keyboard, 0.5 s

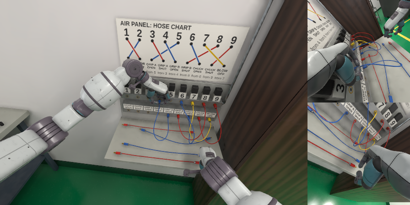R 271 657 337, 18 98 6, 22 -10 97, 4, tips 24 41 133, 26 76 135, 8 54 93. L 54 498 609, 11 99 9, -99 11 -2, 0, tips 25 -45 133, 28 -71 135, 8 -56 79. Base. Camera 708, 3 63 78, 100 -4 0

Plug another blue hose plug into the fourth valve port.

L> a2 r6 w8 i7 q1 l1
